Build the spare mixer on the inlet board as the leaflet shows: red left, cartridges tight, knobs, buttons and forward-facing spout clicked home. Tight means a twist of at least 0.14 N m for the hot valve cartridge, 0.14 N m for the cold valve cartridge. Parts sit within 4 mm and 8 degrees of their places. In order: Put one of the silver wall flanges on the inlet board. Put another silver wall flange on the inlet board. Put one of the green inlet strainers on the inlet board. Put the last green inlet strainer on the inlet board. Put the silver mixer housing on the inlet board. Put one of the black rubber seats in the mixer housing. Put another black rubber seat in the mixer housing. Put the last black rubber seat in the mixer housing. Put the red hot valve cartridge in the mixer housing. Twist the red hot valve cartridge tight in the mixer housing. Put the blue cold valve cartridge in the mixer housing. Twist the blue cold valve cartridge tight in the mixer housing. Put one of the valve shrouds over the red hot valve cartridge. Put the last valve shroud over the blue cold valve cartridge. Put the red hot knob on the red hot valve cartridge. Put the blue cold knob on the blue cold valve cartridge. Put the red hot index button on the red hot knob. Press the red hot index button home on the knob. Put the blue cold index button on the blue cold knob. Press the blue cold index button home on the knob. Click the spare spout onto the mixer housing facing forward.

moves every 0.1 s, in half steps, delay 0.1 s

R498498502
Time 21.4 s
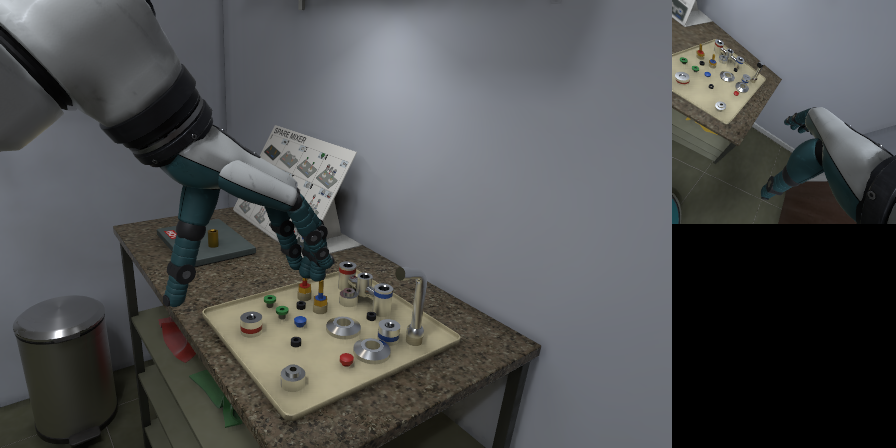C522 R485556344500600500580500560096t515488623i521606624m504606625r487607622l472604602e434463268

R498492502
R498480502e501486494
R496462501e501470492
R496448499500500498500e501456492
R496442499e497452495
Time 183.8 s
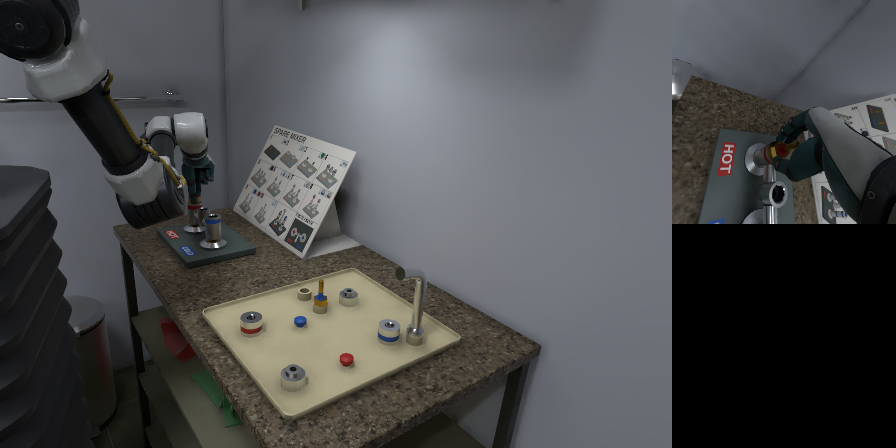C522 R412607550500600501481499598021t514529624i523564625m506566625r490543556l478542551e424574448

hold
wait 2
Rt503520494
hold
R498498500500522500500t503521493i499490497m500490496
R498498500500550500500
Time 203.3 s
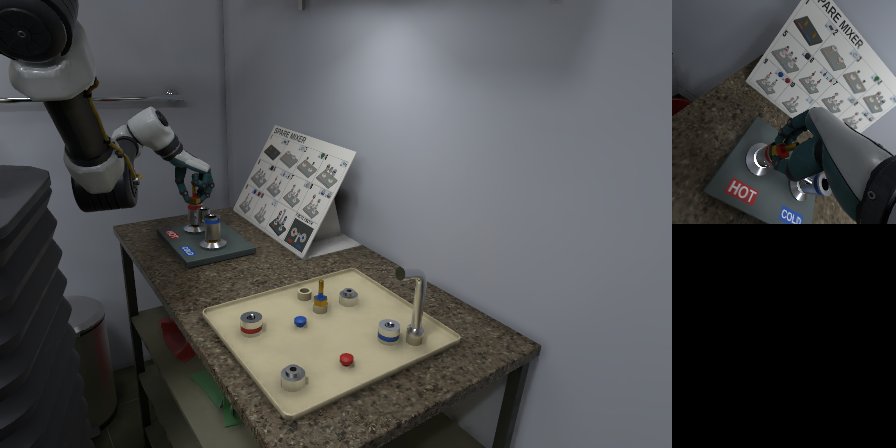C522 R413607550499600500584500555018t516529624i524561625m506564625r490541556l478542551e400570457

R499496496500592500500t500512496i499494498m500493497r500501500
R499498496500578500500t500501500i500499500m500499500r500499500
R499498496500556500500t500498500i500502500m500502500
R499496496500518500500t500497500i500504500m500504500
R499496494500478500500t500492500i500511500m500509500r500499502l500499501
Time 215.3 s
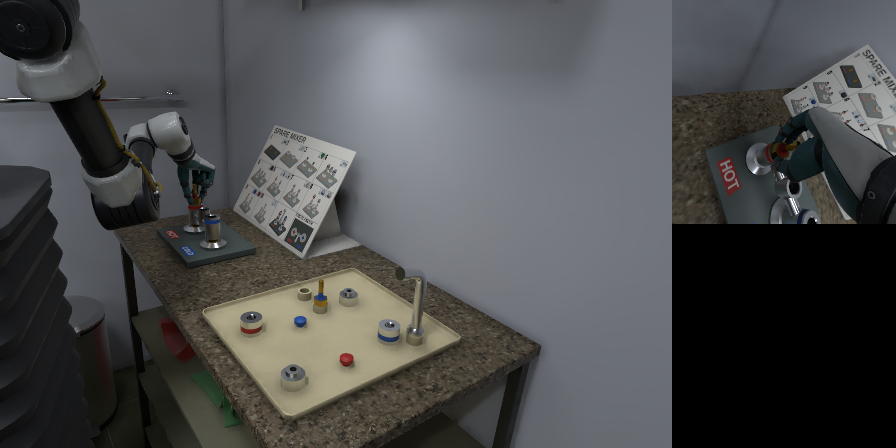C522 R412608550500600500530500595018t517531623i524561624m506565625r490543556l478542551e413576448

R501496496500514500500t502517494
R501496496500514500500
R501496494500514498500
R503496494500516498500
R503496496498526500500
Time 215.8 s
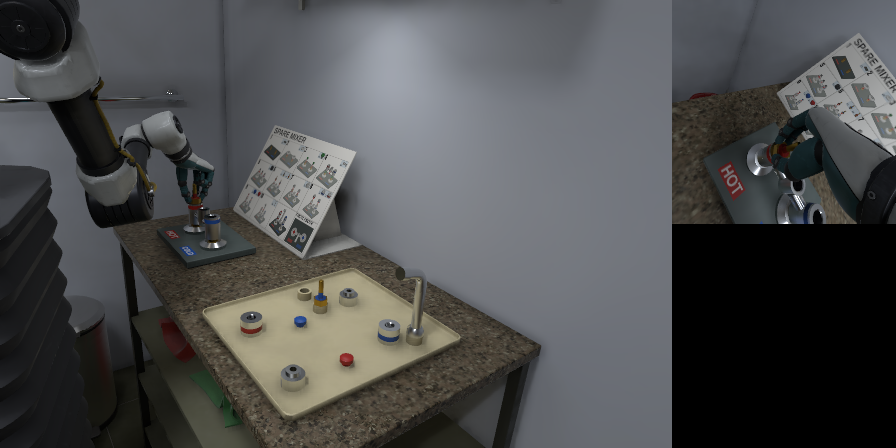C522 R412608550500600500541500591017t517531623i524560624m506565625r490543556l478542551e410575449

R503496496498534500500t502517495i498493498m499485494
R503496494500530500500
R503496494500522498500
R505496493500518498500t506518494i498495498
R501496496500494500500
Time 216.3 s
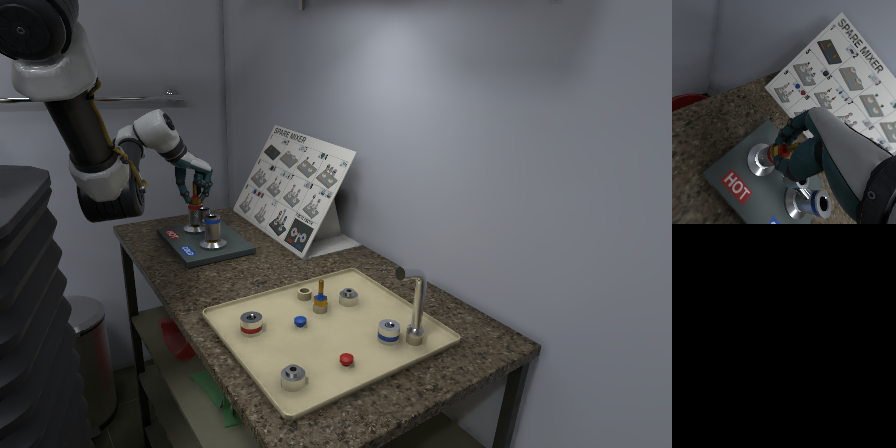C522 R412608551500600500561500580017t513531624i523559624m506566625r490543556l478542551e405574451

hold
hold
R501496496500502500500
hold
R501496496500504500500
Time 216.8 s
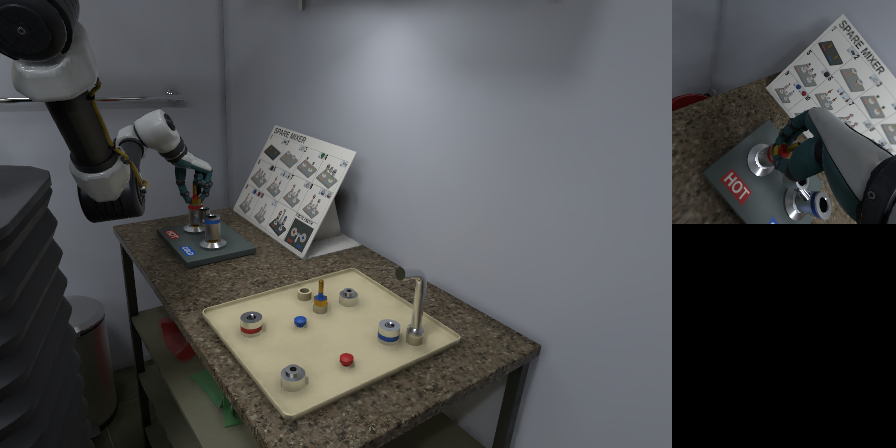C522 R412608551499600501557500582017t515531624i523560624m505566625r490543556l478542551e406574451

R501496496498512498500
R501496496498518498500
R501496494500520498500
R501496494500518500500
R501496494500514500500i499496499m500484493
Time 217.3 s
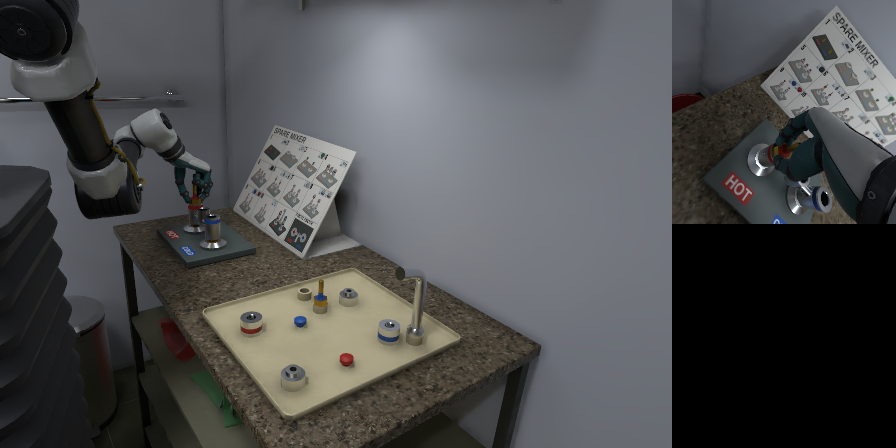C522 R412608551500600501566499575017t514531623i523559624m506566626r490543556l478542551e403573453

R501496494498510500500
R501496494498508500500
R501496494500508500500
R501496494500508500500
R501496494500508500500
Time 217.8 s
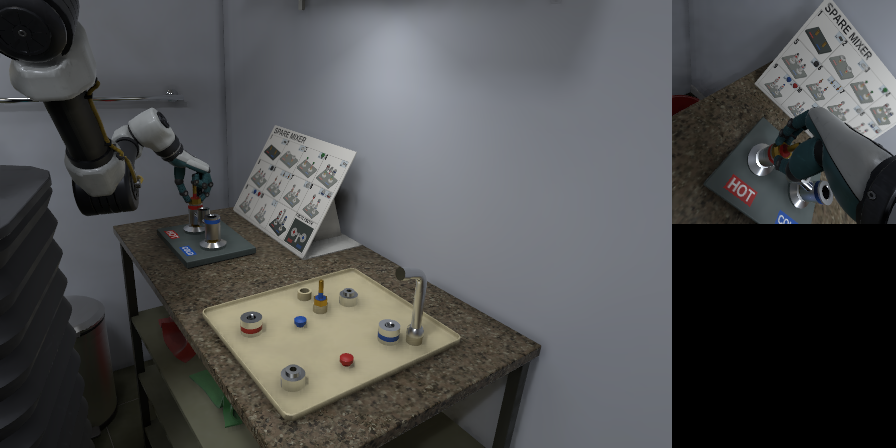C522 R412608551500600500571500570017t513531623i523559624m507567626r490543556l478542551e403572453

R499496496500500500500
Rt508518494m498482492
hold
hold
hold
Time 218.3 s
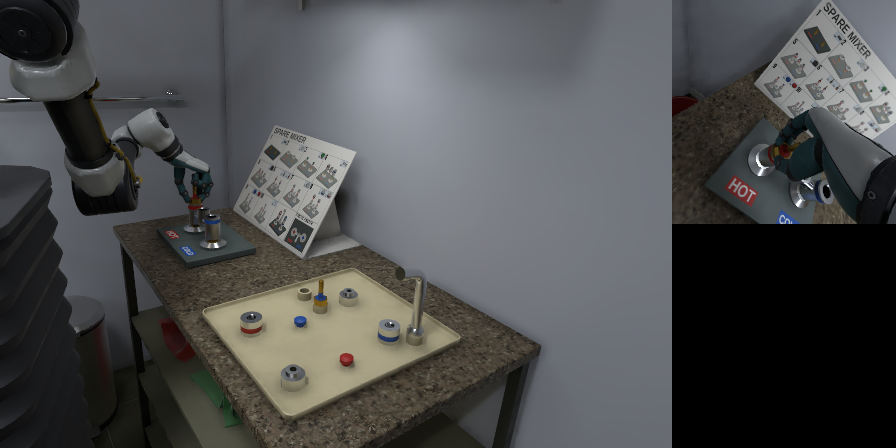C522 R411608551500600501571500570017t513531623i523559624m506567626r490543556l478542551e402572453

R498496498500500500500
Rt509518494
hold
hold
R498496498500500500500
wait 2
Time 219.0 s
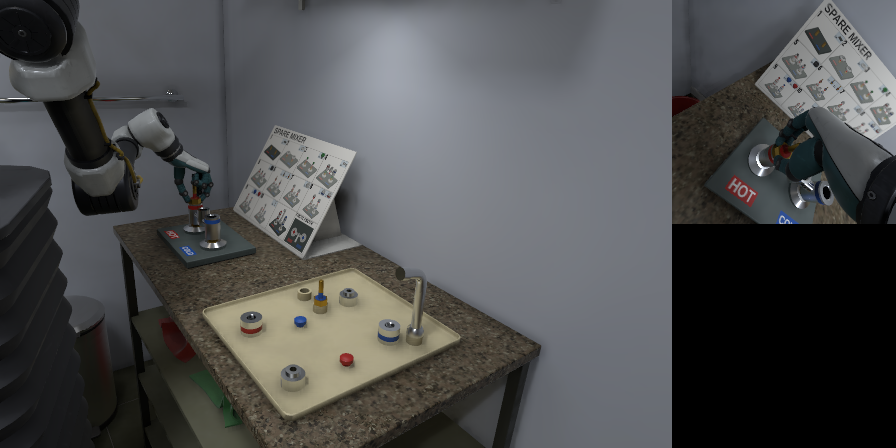C522 R411608551500600501570500571017t513531623i523559624m505567625r490543556l478542551e402572453

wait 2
Rt505510497i500499499m500490496
Rt500501500i500499500m500499500
Rt500498500i500502500m500502500
Rt500496500i500504500m500504500
Rt501491500i500512501m500509500r500499502l500499501
Rt501490501i500516501m500510500r500499504l500499503
Ri500511501m500504500l501498506
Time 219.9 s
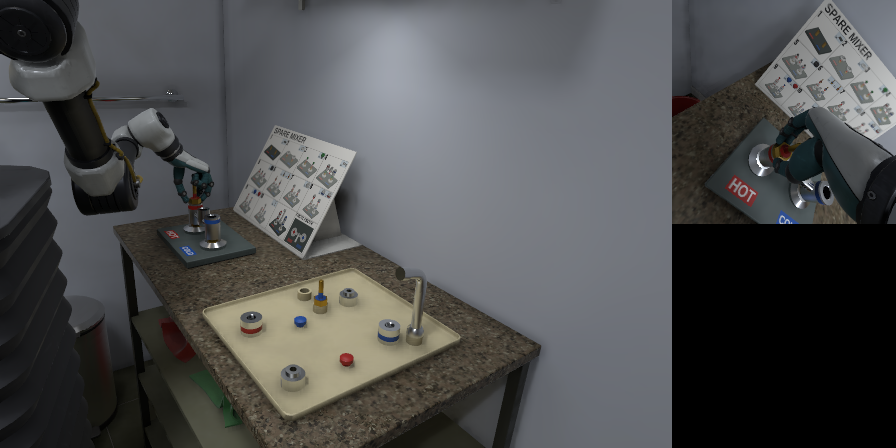C522 R411608551500600501571500571028t513525624i523564624m506572626r490542556l478541551e402572454

Rt501497500i501505500r500499506
Rt501499500l501500502
Rm501499500r500501503l500500502
R498492498r500500502
R501484496500502500500r500500502l500500502
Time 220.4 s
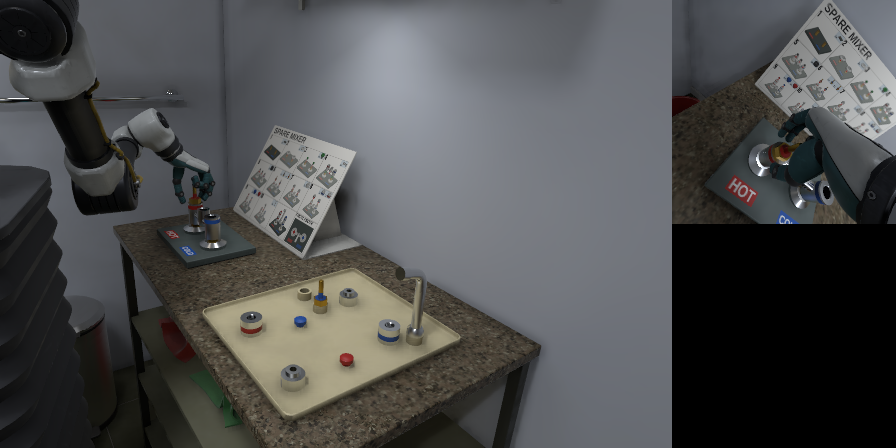C522 R411608551500600501571500571043t515518624i524575625m506576626r490541563l478540557e402572454

R501474496
R501464496r500499501l501500501
R499454496r500499501l501500501
R499446496500498500500
R507444485500496500500t500502500m500498499
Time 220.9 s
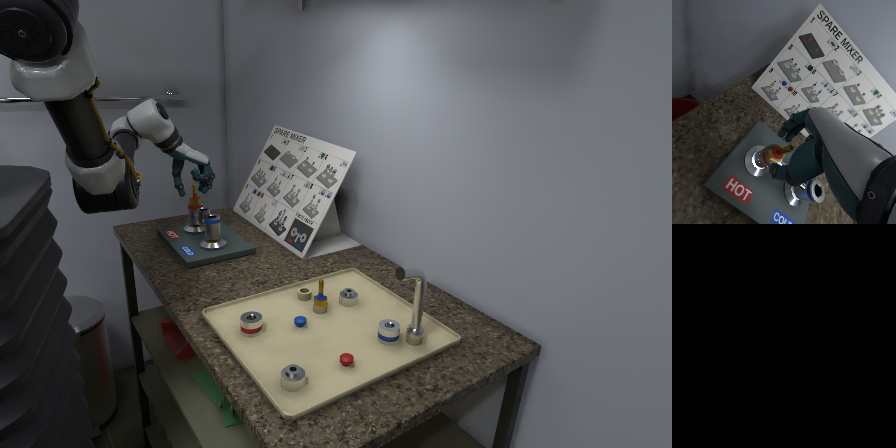C522 R412601551500600501571500570043t515518624i524575625m507576626r490540566l479539559e402572455

R526450458500492500500t501508499i499497500m500496499r500500499l500500499
R544466433498490500500t500503500i500499500m500498500r499500500l500499500
R553484416498490500500t501507499i500496500m500496500r500500499l500500499
R551506420500490500500t500497500i500499500m500501500r500500501l500500501
R537528440500492500500
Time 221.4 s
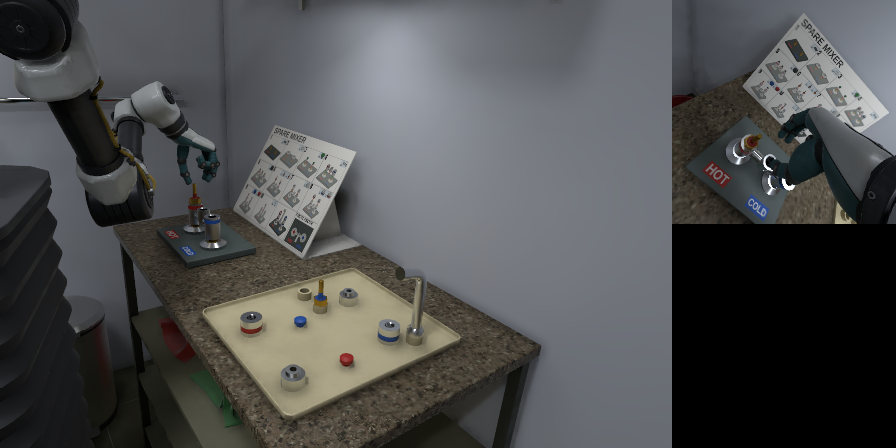C522 R419592539500600500567500575034t515524624i524573625m507572625r490540566l479539559e413576447

R521538463498494500500i500501500
R507538485498496500500
R501528496
R498514500
hold
